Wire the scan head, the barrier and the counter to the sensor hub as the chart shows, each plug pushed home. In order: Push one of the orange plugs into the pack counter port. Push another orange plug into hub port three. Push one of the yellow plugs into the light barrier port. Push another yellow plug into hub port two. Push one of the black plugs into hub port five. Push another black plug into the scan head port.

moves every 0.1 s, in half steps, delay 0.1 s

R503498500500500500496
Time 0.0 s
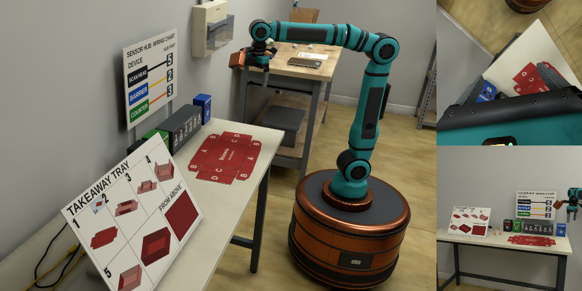C527 R546643682500600500563500422110

R501494498497498500500
R501488496492494501491
R499478494483490502500
R498470493475484504490
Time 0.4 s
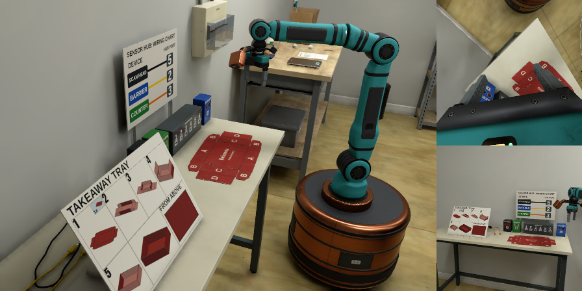C527 R546641681500600496565497424098

R496462489469480504500
R494460488466480502490
R494458485464480501500
R492456487461480498490
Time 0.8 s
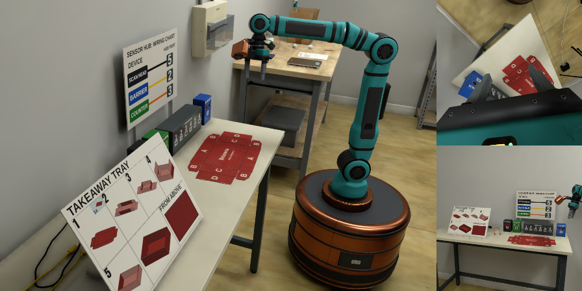C527 R545636679499598479573486433078

R492456487462480497500
R492454487461482496489
R494454485462482494500
R494454485462484491490
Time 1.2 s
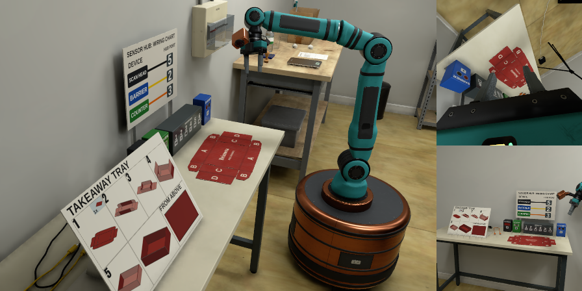C527 R542627677505589454581469450056

R494454485463484490500
R492454484464486488496
R494460488468488489500
R497468490476490489500
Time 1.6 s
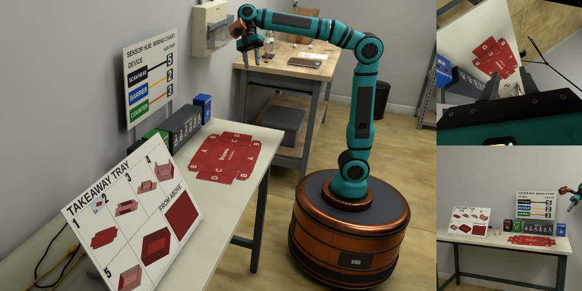C527 R541620675514578439582456464042

R500480493483494492500
hold
hold
R503496500
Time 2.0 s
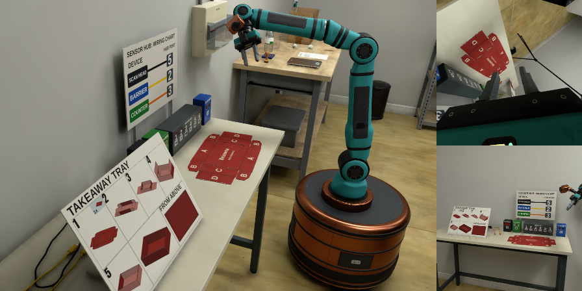C527 R540617673519571432582450471042

hold
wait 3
R506496499
hold
hold
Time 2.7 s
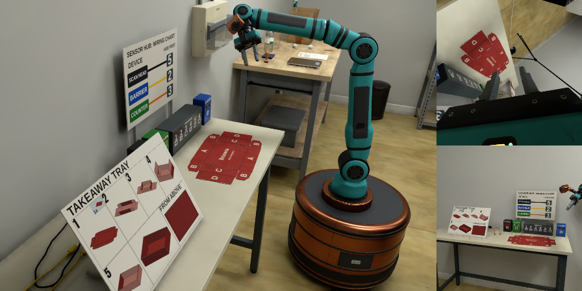C527 R540617673519571432582450471042

hold
hold
B501501500
B505502500
B510504500
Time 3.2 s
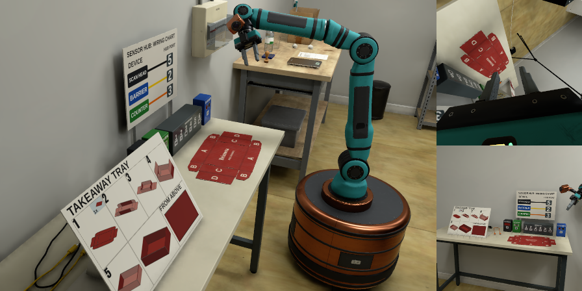C527 R540617673519571432582450471042

B515506500
R504498498 B519509500
B524511500
B529514500
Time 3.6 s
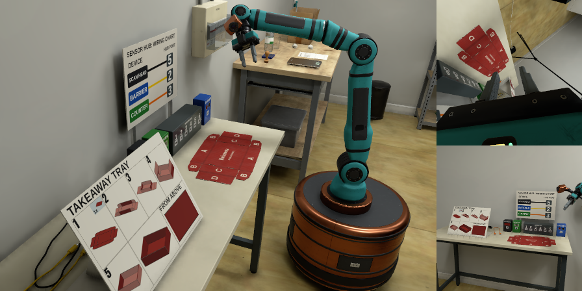C527 R537617667519571432582450471042

B534516500
B538517500
B542519500
B546521500
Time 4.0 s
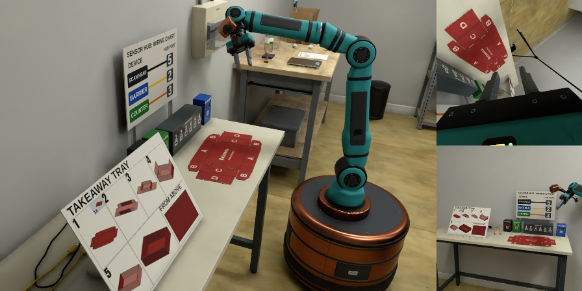C527 R530617652519571432582450471042

B550523500
B554524501
B557526501
B560527500
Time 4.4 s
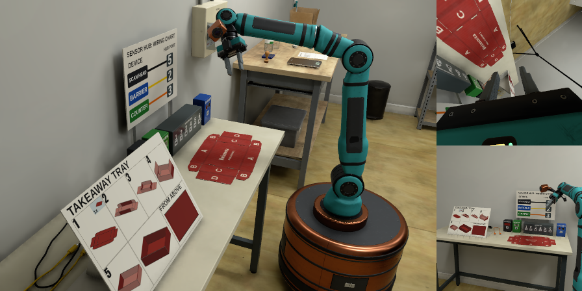C527 R520617632519571432582450471042

B562528500
B565529500
B567530500
B569531500
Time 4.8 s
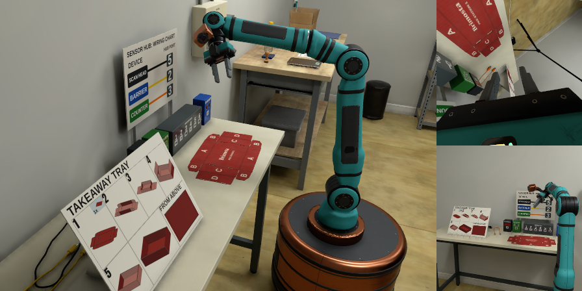C527 R507617606519571432582450471042

B570532501
B571533501
B571533500
B572533500
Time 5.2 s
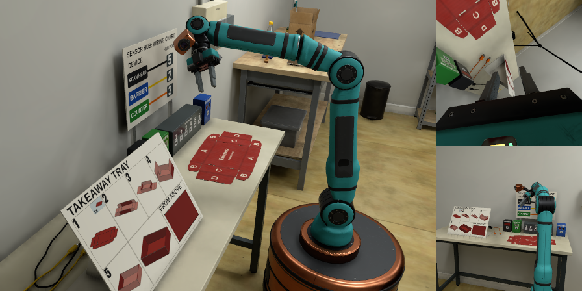C527 R492617574519571432582450471042

B572532500
B572532500
B571532500
B569532500
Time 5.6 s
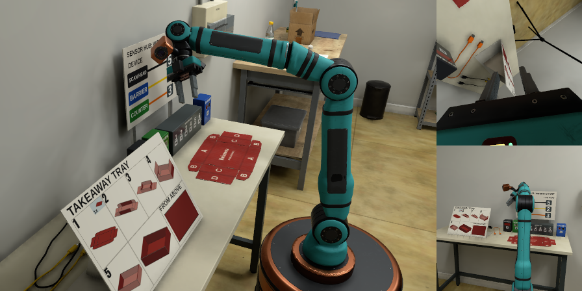C527 R479617548519571432582450471042

B568531501
B566530501
B565529500
B562528500
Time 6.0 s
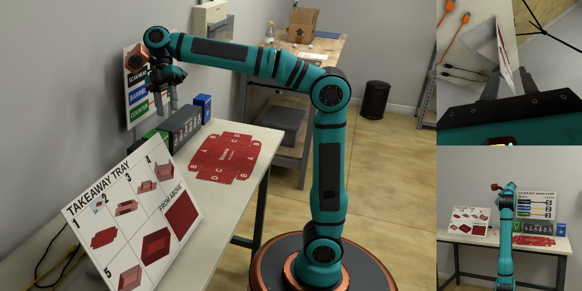C527 R465617521520571432582450471042

B559527500
B556526500
B553524500
B550522500
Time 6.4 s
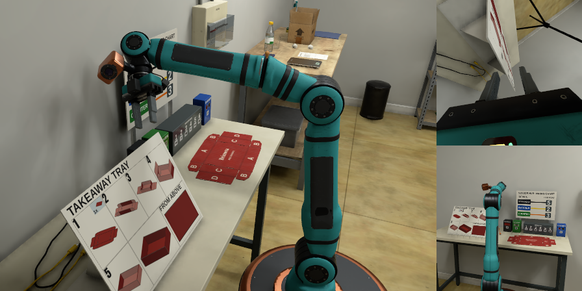C527 R454617497519571432582450471042

B546521500
B541519500
B537517500
B533515500
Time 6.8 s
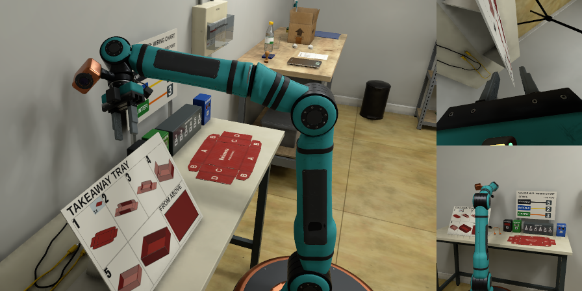C527 R444617477520571432582450471042

B529513500
B524511501
B519508501
B514506500
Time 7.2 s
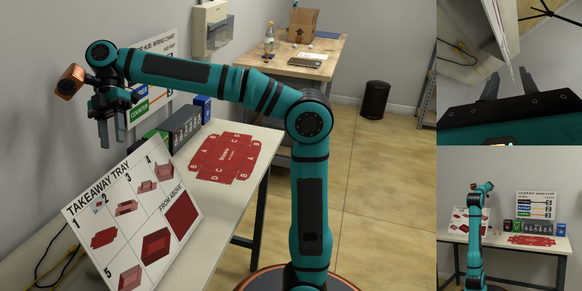C527 R439617467520571432582450471042

B508504500
B504502500
hold
hold
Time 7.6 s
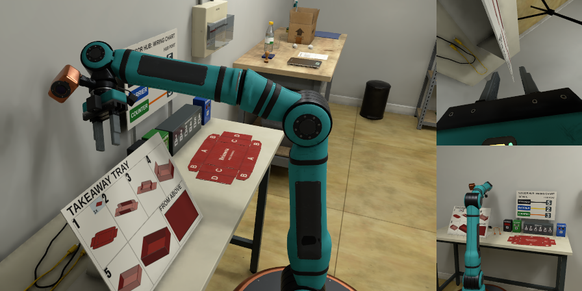C527 R438617464520571432582450471042

hold
hold
R508508499
R511518498
R518532499
